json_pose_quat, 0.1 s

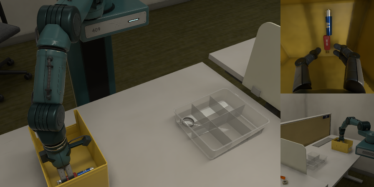R 519 -319 37, -1 0 -100, 100 -2 -1, 29, tips 0 -22 122, 10 22 123, -10 21 123. Camera 1018 -356 707, -67 38 -64, 50 87 -1
{"arm": {"position": [0.519, -0.319, 0.037], "rotation": [0.003, -0.713, -0.701, 0.001], "gripper": 0.029, "thumb": [0.000, -0.022, 0.122], "index": [0.010, 0.022, 0.123], "middle": [-0.010, 0.021, 0.123]}}

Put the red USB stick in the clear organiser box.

{"arm": {"position": [0.519, -0.319, 0.023], "rotation": [0.001, -0.713, -0.701, 0.001], "gripper": 0.030, "thumb": [0.000, -0.023, 0.122], "middle": [-0.010, 0.021, 0.122]}}
